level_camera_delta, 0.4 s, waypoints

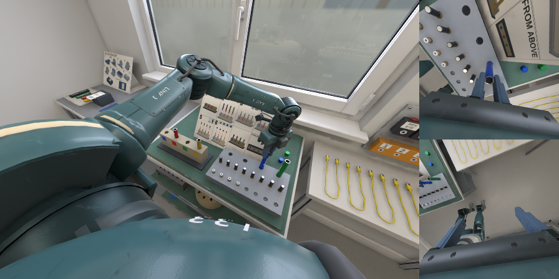R 481 87 -10, 0 100 0, 79 0 -61, 110. L 238 443 373, -1 100 -1, 93 1 38, 18. Base. Head 38 44. Camera 586, 0 70 72, 100 0 0

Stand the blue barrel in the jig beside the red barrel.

R500500500 L468440513500507500492 B500500500 E499500
